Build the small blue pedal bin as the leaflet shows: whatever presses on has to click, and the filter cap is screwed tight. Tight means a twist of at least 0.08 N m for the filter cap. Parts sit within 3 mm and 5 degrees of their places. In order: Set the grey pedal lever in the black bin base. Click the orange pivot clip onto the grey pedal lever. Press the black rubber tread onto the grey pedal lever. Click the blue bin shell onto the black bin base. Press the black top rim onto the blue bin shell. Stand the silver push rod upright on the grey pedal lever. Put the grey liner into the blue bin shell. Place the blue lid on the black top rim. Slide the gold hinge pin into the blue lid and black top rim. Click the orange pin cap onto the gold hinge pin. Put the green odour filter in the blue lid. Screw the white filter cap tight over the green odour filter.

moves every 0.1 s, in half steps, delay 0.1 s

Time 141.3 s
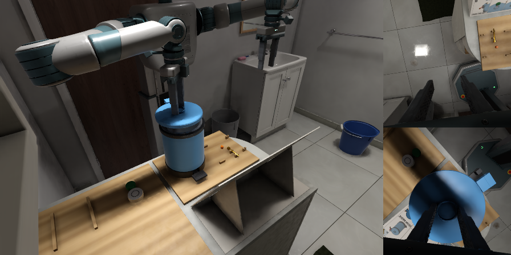C534 R484592417499600500528501596047e410532379 L582579490500600499416500446060e621516565

hold
R498502503500498500500
hold
R499498502
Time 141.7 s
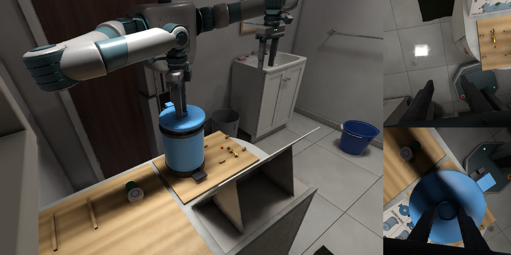C534 R486596419500600500522500598047e412535378 L582579490500600499416500446060e621516565

hold
R496496502
R493496502500500497500
hold
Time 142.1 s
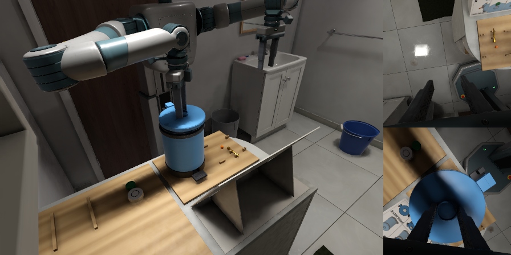C534 R486596419499600500521500598047e412535378 L582579490500600499416500446060e621516566

R496496502
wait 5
R496498502
hold
hold
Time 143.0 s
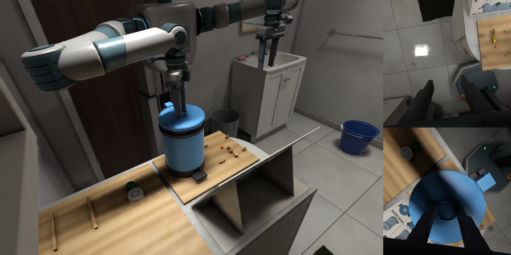C534 R485595419501600500521500598047e411535379 L582579490500600499416500446060e621516565

hold
R499498502498500503500
R497498500492500514500
R498498499485500524500
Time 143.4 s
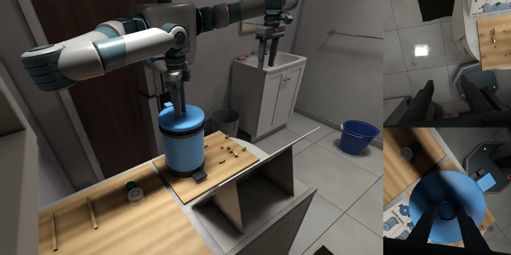C534 R485596419500600499521501598047e410535379 L582579490500600499416500446060e621516565

R498502499485500524500
R500504500
hold
hold
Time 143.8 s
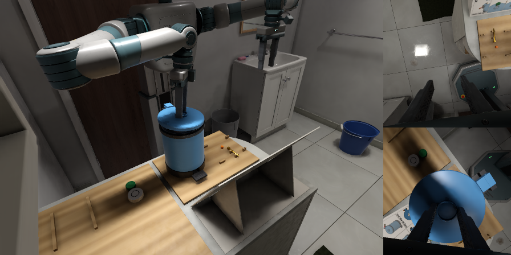C534 R485596418490599493521509597047e421534378 L582579490500600499416500446060e621516565

R498500503
R501498506
R504500505504500495500
R502502504507500490500
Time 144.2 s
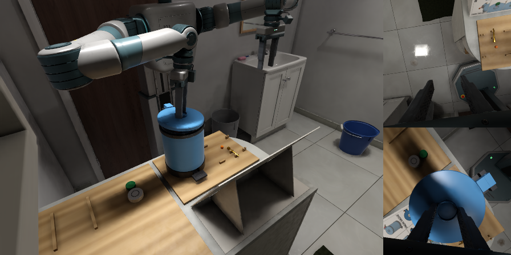C534 R485596418489599492521510597047e422534378 L582579490500600499416500446060e621516566

R497504500510500483500
R493504500513500480500
R490506500510502483500
R492508501
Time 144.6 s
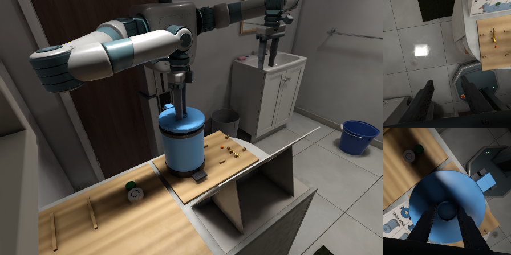C534 R485597418497600497521503598047e415536378 L582579490500600499416500446060e621516566

R496510502
R499510502
R500510500500498500500
R498508499
